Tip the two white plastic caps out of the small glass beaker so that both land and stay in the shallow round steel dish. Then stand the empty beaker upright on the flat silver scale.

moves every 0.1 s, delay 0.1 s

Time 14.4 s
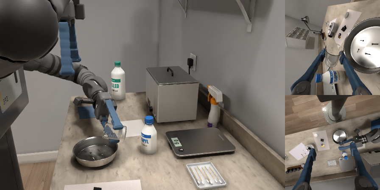C520 R451542418500600500490500599124e458506340 L477603433539531413478595524046e418589566

L497503499504504487500
L497503499504504488500
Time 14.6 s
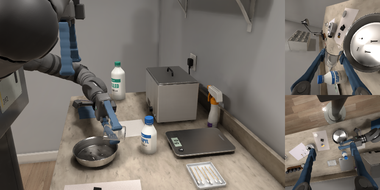C520 R451542418500600500490500599124e458506340 L477603433539530413487595527046e418589566

L497503499504504488500
L497503498503504489500
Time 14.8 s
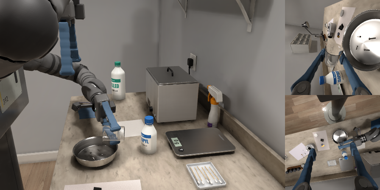C520 R451542418500600500490500599124e458506340 L477603433539529413492596529046e418589566

L498502498503503489500
L498502499503503490500
